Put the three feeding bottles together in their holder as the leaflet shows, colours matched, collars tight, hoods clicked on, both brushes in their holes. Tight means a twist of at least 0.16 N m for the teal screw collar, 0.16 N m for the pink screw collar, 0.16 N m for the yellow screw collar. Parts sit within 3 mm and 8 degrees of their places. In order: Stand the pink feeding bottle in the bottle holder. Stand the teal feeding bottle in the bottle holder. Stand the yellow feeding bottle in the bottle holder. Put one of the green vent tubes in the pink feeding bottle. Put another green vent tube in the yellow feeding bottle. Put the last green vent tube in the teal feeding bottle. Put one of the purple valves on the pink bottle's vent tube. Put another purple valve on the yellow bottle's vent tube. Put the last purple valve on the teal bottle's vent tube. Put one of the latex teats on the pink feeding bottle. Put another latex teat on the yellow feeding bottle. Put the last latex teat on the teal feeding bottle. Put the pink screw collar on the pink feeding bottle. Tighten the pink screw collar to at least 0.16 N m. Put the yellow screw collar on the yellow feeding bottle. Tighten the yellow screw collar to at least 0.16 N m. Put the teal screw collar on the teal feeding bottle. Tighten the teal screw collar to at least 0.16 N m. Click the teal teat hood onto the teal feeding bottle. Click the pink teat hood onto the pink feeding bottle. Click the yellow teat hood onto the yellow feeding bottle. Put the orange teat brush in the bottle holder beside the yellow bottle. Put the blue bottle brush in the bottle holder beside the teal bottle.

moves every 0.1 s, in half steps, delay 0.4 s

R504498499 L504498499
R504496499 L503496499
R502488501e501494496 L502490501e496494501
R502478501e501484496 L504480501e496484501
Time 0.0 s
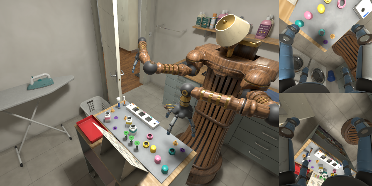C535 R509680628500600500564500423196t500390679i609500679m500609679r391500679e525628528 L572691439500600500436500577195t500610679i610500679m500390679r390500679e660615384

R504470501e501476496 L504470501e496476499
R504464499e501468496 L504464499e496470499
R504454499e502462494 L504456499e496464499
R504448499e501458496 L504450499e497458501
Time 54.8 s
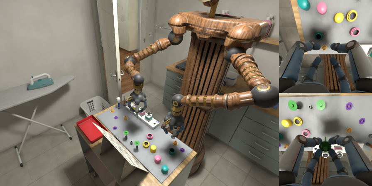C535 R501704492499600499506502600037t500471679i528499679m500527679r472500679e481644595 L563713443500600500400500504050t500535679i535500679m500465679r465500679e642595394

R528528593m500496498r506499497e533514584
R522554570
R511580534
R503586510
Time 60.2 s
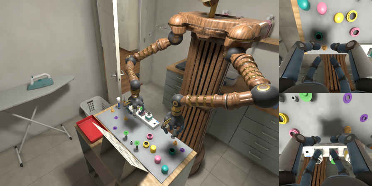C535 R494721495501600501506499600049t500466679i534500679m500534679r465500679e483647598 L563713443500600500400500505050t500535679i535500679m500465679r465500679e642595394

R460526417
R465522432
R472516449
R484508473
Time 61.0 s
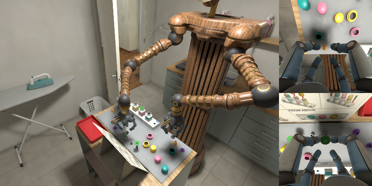C535 R479729463502600501506498600049t500466679i534500679m500534679r465500679e485643566 L563713442500600500400500505050t500535679i535500679m500465679r465500679e642595394

hold
R499500502
hold
hold
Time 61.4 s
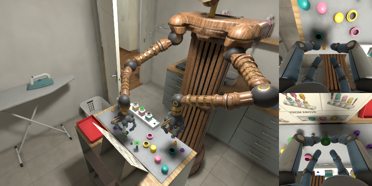C535 R478730463501600500506500600049t500466679i534500679m500534679r465500679e485643566 L563713443500600500400500505050t500535679i535500679m500465679r465500679e642595394

hold
R501518504
R502536505499500502500
R502540505
R502532505
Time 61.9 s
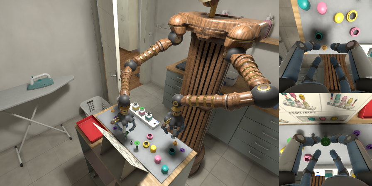C535 R478730462501600500506500600049t500466679i534500679m500534679r465500679e485643566 L563713443500600500400500504050t500535679i535500679m500465679r465500679e642595394

R501516503
R501504503
R501498503e506506494
hold
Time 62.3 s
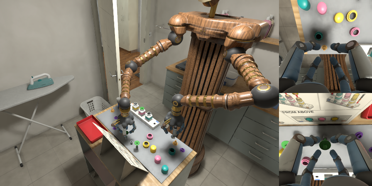C535 R478738463500600500506500600049t500466679i534500679m500534679r465500679e487646565 L563713443500600500400500505050t500535679i535500679m500465679r465500679e642595394

hold
Rt500503500i498500500m500497500r503500500
Rt500506500i492500500m500495500r508500500
Ri495500500m500495500r505500500
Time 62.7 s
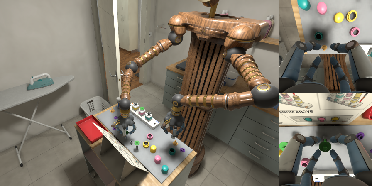C535 R478738463500600500506500600049t500466679i534500679m500534679r465500679e487647566 L563713443500600500400500504050t500535679i535500679m500465679r465500679e642595394

Rt500506500i495500500m500495500r505500500
Rt500505500i495500500m500495500r505500500
Rt500502499i497500499m500498499r503500499
Rt500504498i494500497m500493497r506500497
Rt500503497m500493496
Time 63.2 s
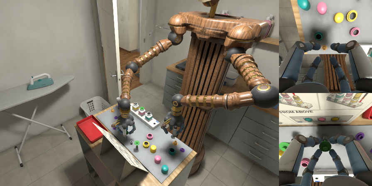C535 R478739463500600500506500600041t500471679i530500679m500531679r470500679e487647565 L563713443500600500400500505050t500535679i535500679m500465679r465500679e642595394

R501494503m500494497
R502470501
R502444505i495501498
R506428525m500495498
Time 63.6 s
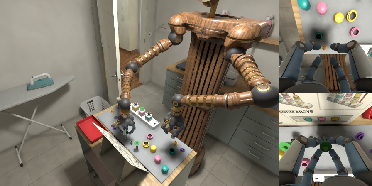C535 R478739463500600500506500600037t500472679i528499679m500529679r472500679e487647565 L563713443500600500400500505050t500535679i535500679m500465679r465500679e642595394

R511422546
R515426565
R518434574
R518438579e489494566
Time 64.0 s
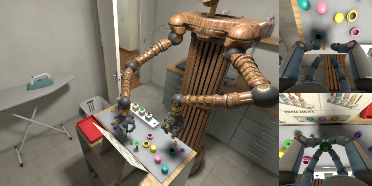C535 R479730464499600500506500600036t500472678i528499679m500528679r472500679e484643569 L563713442500600500400500505050t500535679i535500679m500465679r465500679e642595394

R518440579
R517444581
R520452586
R520462590
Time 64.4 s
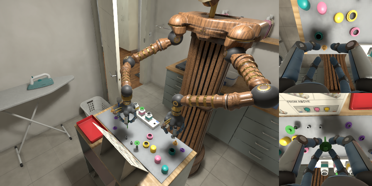C535 R482715478499600499506501600037t500472678i528499679m500528679r472500679e480640586 L563713443500600500400500505050t500535679i535500679m500465679r465500679e642595394

R521472595
R521484599e515504582
R521492599e522508587
R521498599e526506586
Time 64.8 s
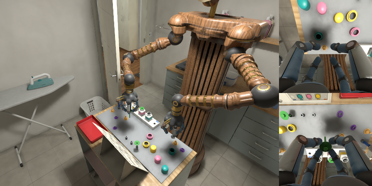C535 R486703496499600499506501600037t500472678i528499679m500528679r472500679e479638604 L563713443500600500400500504050t500535679i535500679m500465679r465500679e642595394

R522500597e530502587
R524504598e534500589
R522512597e540498589
R520534586e544506578
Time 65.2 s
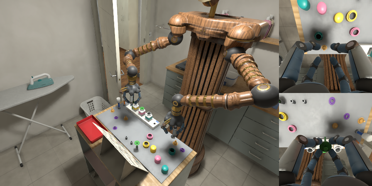C535 R490700518499600499506501600037t500472678i528499679m500528679r472500679e484639625 L563713443500600500400500505050t500535679i535500679m500465679r465500679e642595394

R516558567e545514559
R512580536e534524529
R506588513e522530504
R504578501e515530493
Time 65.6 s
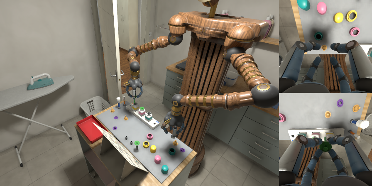C535 R494701537499600499506501600036t500473678i528500679m500528679r472500679e491639641 L562713443500600500400500505050t500535679i535500679m500465679r465500679e642596394

R503556499
R502532501
R504514501
hold
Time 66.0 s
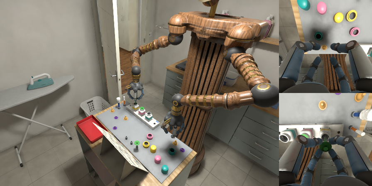C535 R496718546500600500506500600036t500473678i528500679m500528679r472500679e499644650 L563713443500600500400500504050t500535679i535500679m500465679r465500679e642596395

R504500501
hold
hold
hold
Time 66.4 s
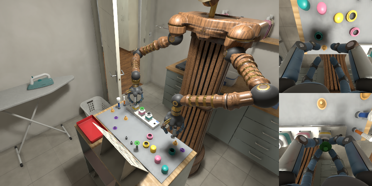C535 R496727546500600500506500600036t500473678i528500679m500528679r472500679e501647650 L562713443500600500400500505050t500535679i535500679m500465679r465500679e642596394

hold
R504496499
Rt500502500i494499498m501495498r505499498
hold
hold
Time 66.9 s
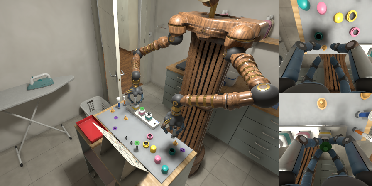C535 R496727546500600500506500600036t500473678i528500679m500528679r472500679e501647650 L562713443500600500400500505050t500535679i535500679m500465679r465500679e642596395

hold
R503498499
R501500498
R499502496
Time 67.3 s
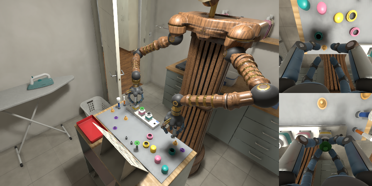C535 R496727546500600500506500600037t500472679i528499679m500528678r472500679e501647650 L562713443500600500400500505050t500535679i535500679m500465679r465500679e642596395

R499504497
R502506501
R502508501t500504498i494501497m499496498
R502508501
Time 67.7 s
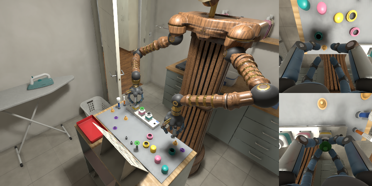C535 R496727545500600500506500600037t500472679i528499679m500528678r472499679e501647649 L562713443500600500400500505050t500535679i535500679m500465679r465500679e642596395

R503508499
R503508499
R502506501
R502506501
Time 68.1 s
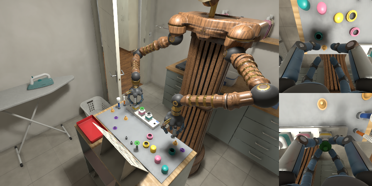C535 R495729545500600500506500600036t500472679i528499679m500528678r472499679e501647649 L562713443500600500400500505050t500535679i535500679m500465679r465500679e642596395

R502498501
hold
hold
Rt500502499i495499498m501496498r506501497
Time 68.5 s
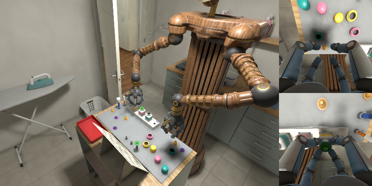C535 R495731545500600500506500600036t500473679i527500678m499528678r472499679e501648648 L563713443500600500400500505050t500535679i535500679m500465679r465500679e642596395

hold
hold
hold
Ri496500498m500497499r504500498 L477506498
